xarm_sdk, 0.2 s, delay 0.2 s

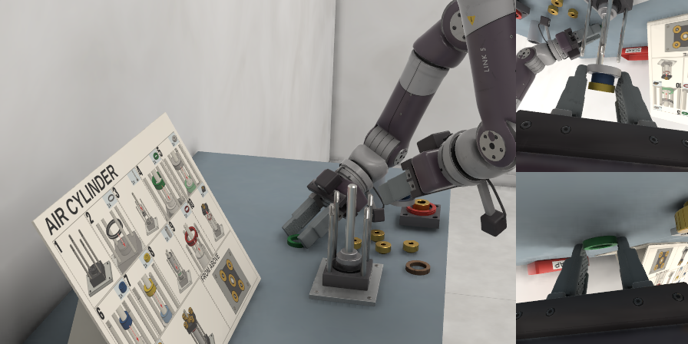R 601 -117 18, 49 66 -58, -80 60 0, 38. L 394 57 195, 66 -49 -57, 60 80 0, 37. Base. Camera 173 1162 633, 34 -87 -35, -93 -37 1
right.set_servo_cartesian([600.6, -117.5, 18.4, -179.9, 54.9, -126.5])
right.set_gripper_position(340)
left.set_servo_cartesian([394.3, 57.2, 194.9, -179.5, 54.9, 143.8])
left.set_gripper_position(335)
base.move(0.0, 0.0, 0.0)

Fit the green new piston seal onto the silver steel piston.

right.set_servo_cartesian([591.5, -116.2, 61.8, -180.0, 54.9, -127.7])
right.set_gripper_position(0)
left.set_servo_cartesian([394.4, 57.1, 194.9, -179.6, 55.0, 143.7])
left.set_gripper_position(0)
